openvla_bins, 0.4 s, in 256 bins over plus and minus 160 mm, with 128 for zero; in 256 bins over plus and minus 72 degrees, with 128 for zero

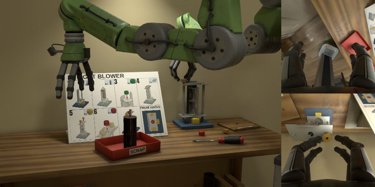R 195 -77 1636, -4 95 31, -96 4 -27, 34, tips 18 -25 146, 18 25 147, -18 25 147, -18 -25 147. L -202 -9 1089, 0 98 18, 30 -17 94, 126, tips 18 74 147, 18 -74 147, -18 -74 147, -18 74 147. Base. Camera 1298, 0 -98 -18

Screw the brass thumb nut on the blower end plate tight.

120 129 120 129 44 113 70 128 128 128 128 128 128 128 128 128 128 128 128 128 128 128 128 128 128 255 128 128 128 128 128 128 128 128 128 128 128 128 128 128 128
